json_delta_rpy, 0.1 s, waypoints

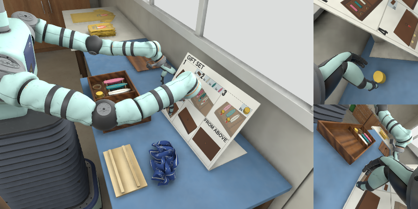R 592 -239 112, -1 0 -100, -12 99 0, 30, tips 13 18 105, 18 60 105, 3 61 105. L 700 9 70, 0 0 -100, -90 44 0, 56, tips 13 -5 105, 18 -74 105, 3 -74 105. Base. Camera 319 -869 677, 26 74 -62, 95 -32 2

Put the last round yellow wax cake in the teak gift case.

{"right": {"position": {"x": -0.8, "y": -0.3, "z": -0.5}, "rotation": {"roll": 0.0, "pitch": 0.0, "yaw": -0.1}, "thumb": {"thumb_x": 0.1, "thumb_y": -0.4, "thumb_z": 0.0}, "index": {"index_x": 0.0, "index_y": 0.1, "index_z": -0.3}, "middle": {"middle_x": 0.0, "middle_y": -0.2, "middle_z": -0.2}}, "left": {"position": {"x": -0.3, "y": 0.6, "z": 0.0}, "rotation": {"roll": 0.0, "pitch": 0.1, "yaw": 0.0}, "grip": 0.70, "thumb": {"thumb_x": 0.1, "thumb_y": -0.3, "thumb_z": -0.2}, "index": {"index_x": 0.0, "index_y": -0.1, "index_z": 0.0}, "middle": {"middle_x": 0.0, "middle_y": 0.3, "middle_z": 0.1}}, "base": {"forward": 0.1, "left": 0.2, "turn_left": 0.0}}
